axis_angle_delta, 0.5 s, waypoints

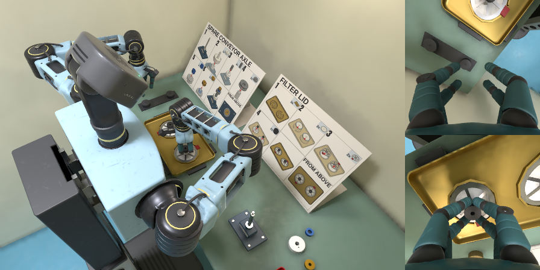R 317 144 37, 0 0 -100, 43 90 0, 0, tips 18 -8 132, 19 8 131, -19 13 131, -19 -11 131. L 308 441 140, 0 0 -100, -91 -42 0, 40, tips 18 28 131, 19 -28 131, -19 -28 131, -19 28 131. Base. Camera -19 -445 967, 36 51 -78, 82 -58 0

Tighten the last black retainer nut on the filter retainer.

right position: 0.0 0.0 0.0; rotation: 0.00 0.00 -1.00 75.6; thumb: 0.0 0.9 -0.5; index: 0.0 -1.4 -0.8; middle: 0.0 -1.6 -0.8; ring: 0.0 1.7 -0.8
left position: 0.0 0.0 0.0; gripper: 4.1; thumb: 0.0 0.0 0.0; index: 0.0 0.0 0.0; middle: 0.0 0.0 0.0; ring: 0.0 0.0 0.0
base: 0.1 0.0 0.0
